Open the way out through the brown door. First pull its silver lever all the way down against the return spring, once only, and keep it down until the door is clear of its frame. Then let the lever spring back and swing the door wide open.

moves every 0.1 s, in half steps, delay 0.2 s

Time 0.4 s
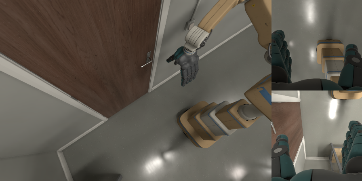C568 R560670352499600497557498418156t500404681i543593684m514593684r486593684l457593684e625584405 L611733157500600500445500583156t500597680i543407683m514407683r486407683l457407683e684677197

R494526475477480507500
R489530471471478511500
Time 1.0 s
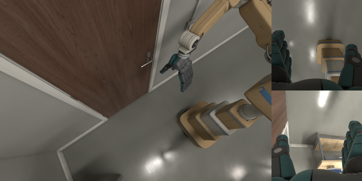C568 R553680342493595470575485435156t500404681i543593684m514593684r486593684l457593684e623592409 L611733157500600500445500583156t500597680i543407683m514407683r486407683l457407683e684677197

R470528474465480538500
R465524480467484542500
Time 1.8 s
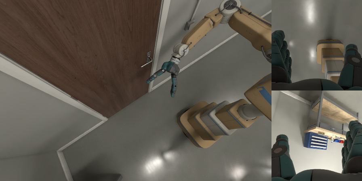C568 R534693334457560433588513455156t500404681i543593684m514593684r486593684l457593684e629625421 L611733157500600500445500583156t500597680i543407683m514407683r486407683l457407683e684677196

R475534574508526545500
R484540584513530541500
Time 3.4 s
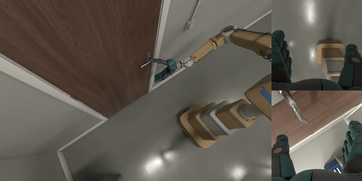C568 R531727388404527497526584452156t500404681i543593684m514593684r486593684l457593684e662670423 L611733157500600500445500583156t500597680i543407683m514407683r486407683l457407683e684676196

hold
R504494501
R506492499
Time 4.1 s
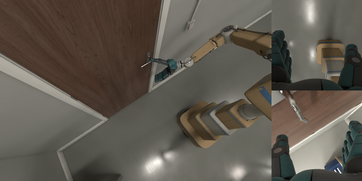C568 R531726388404527497525583451156t500404681i543593684m514593684r486593684l457593684e662669423 L611733157500600500445500583156t500597680i543407683m514407683r486407683l457407683e684676196

R502498504512514507500t500507500i500493500m500493500r500493500l500493500
R500498503517520508500t500512500i500488500m500488500r500488500l500488500
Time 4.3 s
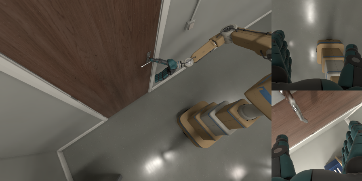C568 R531726388404527498525584452156t500404681i543593684m514593684r486593684l457593684e662669423 L611733157500600500445500583156t500597680i543407683m514407683r486407683l457407683e684676196

R500498503519524508500i500489500m500489500r500489500l500489500
R499498504519528505500t500510499i500489500m500489500r500489500l500489500
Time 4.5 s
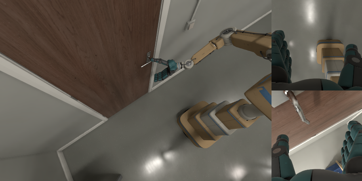C568 R531727389403525505520587455156t500407681i543589684m514589684r486589684l457589684e663673421 L611733157500600500445500583156t500597680i543407683m514407683r486407683l457407683e684676196

R498498503519528502500t500509499i500489500m500489500r500489500l500489500
R495494503520528500500t500510499i500489499m500489499r500489499l500489499
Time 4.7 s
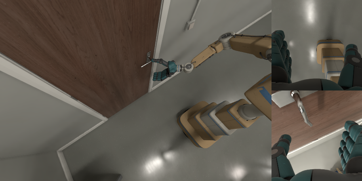C568 R531727389403522513515590459143t500413681i543582684m514582684r486582684l457582684e663679417 L611733157500600500445500583156t500597680i543407683m514407683r486407683l457407683e684676196

R493492505520530498500t500510499i500490499m500490499r500490499l500490499
R493490505518530496500t500511500i500489500m500489500r500489500l500489500
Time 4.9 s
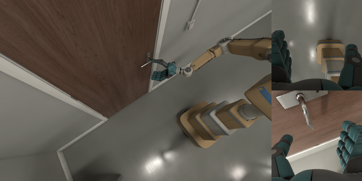C568 R530727390406520528509594466129t500420681i543575684m514575684r486575684l457575684e663685411 L611733157500600500445500583156t500597680i543407683m514407683r486407683l457407683e684676196

R493490505517530495500t500511500i500488500m500488500r500488500l500488500
R492488507516528492500t500512500i500487500m500487500r500487500l500487500
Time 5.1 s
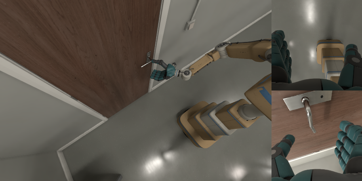C568 R529727391410518540507596473117t500425680i543568683m514568683r486568683l457568683e660691405 L611733157500600500445500583156t500597680i543407683m514407683r486407683l457407683e684676196

R492486507516526492500t500511500i500488500m500488500r500488500l500488500
R495488506513524493500t500511500i500488500m500488500r500488500l500488500
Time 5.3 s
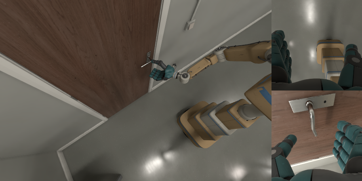C568 R528726392414518548507597477108t500429681i543563684m514563684r486563684l457563684e657695400 L611733157500600500445500583156t500597680i543407683m514407683r486407683l457407683e684676196

R498490503509518495500t500512500i500495500m500495500r500495500l500495500
R500490500504510498500t500512500i500495500m500495500r500495500l500495500
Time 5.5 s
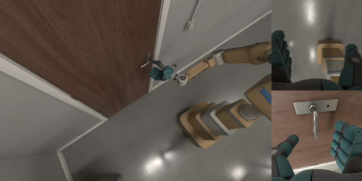C568 R527725393422517560509598484091t500437680i543554684m514554684r486554684l457554684e652697395 L611733157500600500445500583156t500597680i543407683m514407683r486407683l457407683e684676197

Rt500502500i500499500m500499500r500499500l500499500
Rt500507500i500494500m500494500r500494500l500494500
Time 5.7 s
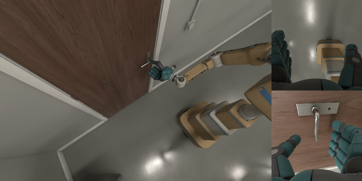C568 R526724393425517564510599486083t500441681i543550684m514550684r486550684l457550684e649698391 L611733157500600500445500583156t500597680i543407683m514407683r486407683l457407683e684676197

Rt500504500i500498500m500498500r500498500l500498500
Rt500506500i500498500m500498500r500498500l500498500
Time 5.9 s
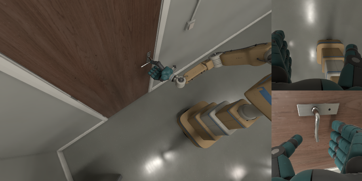C568 R527724393426517565510599486077t500446681i543549684m514549684r486549684l457549684e648699390 L611733157500600500445500583156t500597680i543407683m514407683r486407683l457407683e684677197

R500496500t500502500i500498500m500498500r500498500l500498500
R483498505t500506500i500492500m500492500r500492500l500492500
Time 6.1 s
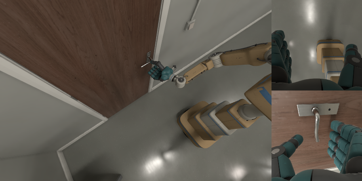C568 R527724393426517565510599486072t500448681i543546684m514546684r486546684l457546684e648699390 L611733157500600500445500583156t500597680i543407683m514407683r486407683l457407683e684677197

R466500511t500511500i500488500m500488500r500488500l500488500
R456504517t500512500i500488500m500488500r500488500l500488500
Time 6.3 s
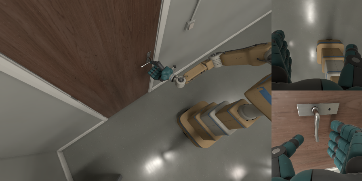C568 R526724393426517565510599486070t500450681i543545684m514545684r486545684l457545684e648699390 L611733157500600500445500583156t500597680i543407683m514407683r486407683l457407683e684676197

R453506521t500512500i500488500m500488500r500488500l500488500
R456504524t500513500i500487500m500487500r500487500l500487500
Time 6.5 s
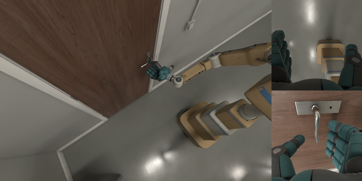C568 R521725395426516565509599486058t500455681i543538684m514538684r486538684l457538684e645698389 L611733157500600500445500583156t500597680i543407683m514407683r486407683l457407683e684676197

R463502524t500513500i500488500m500488500r500488500l500488500
R470500522t500513500i500487500m500487500r500487500l500487500
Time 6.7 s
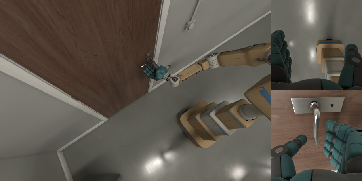C568 R515726397426516565509599486045t500461681i543531684m514531684r486531684l457531684e641697387 L611733157500600500445500583156t500597680i543407683m514407683r486407683l457407683e684676197

R475500519t500506500i500494500m500494500r500494500l500494500
R481500518t500506500i500494500m500494500r500494500l500494500
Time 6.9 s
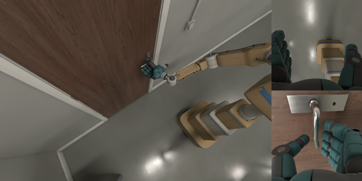C568 R511727400426516565509599486030t500468681i543524684m514524684r486524684l457524684e637695386 L611733157500600500445500583156t500597680i543407683m514407683r486407683l457407683e684677197

R484500518t500506500i500494500m500494500r500494500l500494500
R493498512t500506500
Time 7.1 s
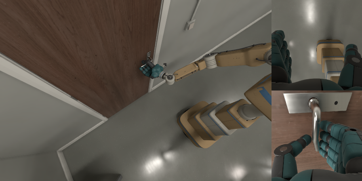C568 R508728402426516565509599486021t500472681i543519684m514519684r486519684l457519684e634694385 L611733157500600500445500583156t500597680i543407683m514407683r486407683l457407683e684677197

Rt500506500i500494500m500494500r500494500l500494500
R504494498t500506500i500494500m500494500r500494500l500494500
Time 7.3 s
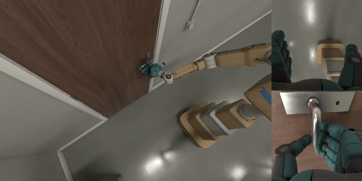C568 R506728404426516565509599486017t500474681i543517684m514517684r486517684l457517684e632694385 L611733157500600500445500583156t500597680i543407683m514407683r486407683l457407683e684677196

Rt500506500i500494500m500494500r500494500l500494500
Rt500506500
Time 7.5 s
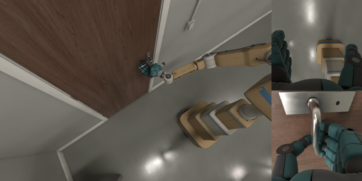C568 R506728404426516565509599486009t500478681i543512684m514512684r486512684l457512684e632693385 L611733157500600500445500583156t500597680i543407683m514407683r486407683l457407683e684677196

Rt500506500l500499500
R504502501503500492500t500506500
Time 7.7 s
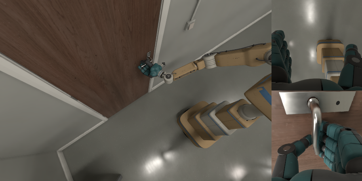C568 R506728404426517565510599486002t500481681i543509684m514509684r486509684l457509684e632693385 L611733157500600500445500583156t500597680i543407683m514407683r486407683l457407683e684677196

R504512501508500486500t500506500
R506520502513500480500t500503498i500498499m500498499r500498499l500498499
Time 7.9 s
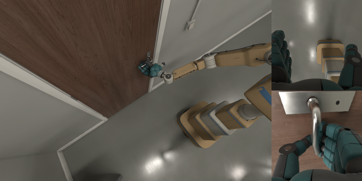C568 R505728404426517565510599486000t500484681i543508684m514508684r486508684l457508684e632693385 L611733157500600500445500583156t500597680i543407683m514407683r486407683l457407683e684677196

R509524502517500475500t500508496i500495498m500495498r500495498l500495498
R513528503519500472500t500515492i500492497m500492497r500492497l500492497
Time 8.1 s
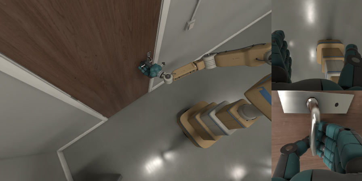C568 R506731404427519566517598490000t500486681i543508684m514508684r486508684l457508684e632693384 L611733157500600500445500583156t500597680i543407683m514407683r486407683l457407683e684677196

R515526504518500471500t500519490i500491496m500491496r500491496l500491496
R517524508518500471500t500518491i500493497m500493497r500493497l500493497
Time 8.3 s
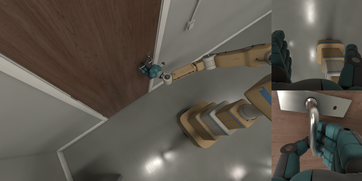C568 R506734405429522567527596498000t500487680i543505683m514505683r486505683l457505683e631694383 L611733157500600500445500583156t500597680i543407683m514407683r486407683l457407683e684677196

R519522508519500472500
R523524510518500474500
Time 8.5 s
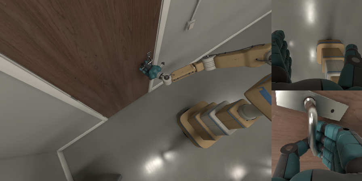C568 R507737405432525569538593504000t500488679i543503682m514503682r486503682l457503682e630694381 L611733157500600500445500583156t500597680i543407683m514407683r486407683l457407683e684677197

R524522511515500474500
R524518511513500477500
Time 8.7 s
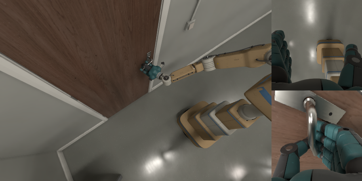C568 R508740406435527571548587511000t500488679i543503682m514503682r486503682l457503682e629694380 L611733157500600500445500583156t500597680i543407683m514407683r486407683l457407683e684677196

R520512510511500483500
R515506507506500492500
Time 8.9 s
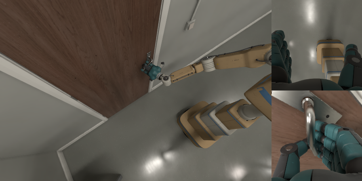C568 R510742407437529572556581516000t500488679i543503682m514503682r486503682l457503682e629695379 L611733157500600500445500583156t500597680i543407683m514407683r486407683l457407683e684677197

hold
hold
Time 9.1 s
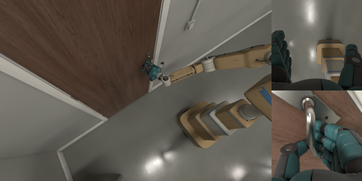C568 R511743407439529574560578519000t500488679i543503682m514503682r486503682l457503682e629695378 L611733157500600500445500583156t500597680i543407683m514407683r486407683l457407683e684677197

R521502489500504500500
R532502469500508500500
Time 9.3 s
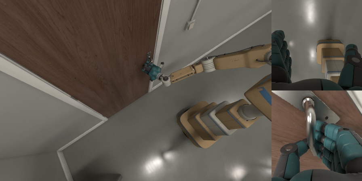C568 R511743407439529574560577519000t500488679i543503682m514503682r486503682l457503682e628695378 L611733157500600500445500583156t500597680i543407683m514407683r486407683l457407683e684677197

R541504448500510500500
R547504437502512501500
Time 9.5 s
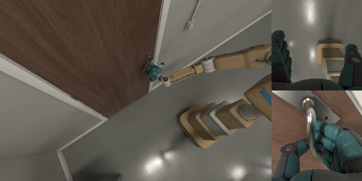C568 R512743406441530575561577518000t500488679i543503682m514503682r486503682l457503682e628695377 L611733157500600500445500583156t500597680i543407683m514407683r486407683l457407683e684677197

R547502427502514501500
R546502422502516501500
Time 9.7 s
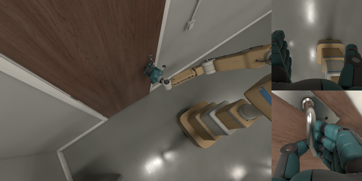C568 R516743399444530577562577515000t500488679i543503682m514503682r486503682l457503682e629697374 L611733157500600500445500583156t500597680i543407683m514407683r486407683l457407683e684677197

R546504416502516501500
R542502411500516503500
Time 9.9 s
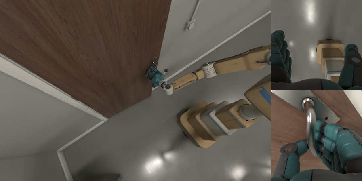C568 R520743391449530580563577512000t500488679i543503682m514503682r486503682l457503682e630699369 L611733157500600500445500583156t500597680i543407683m514407683r486407683l457407683e684677196

R531494415496514512500
R517486427491512524500
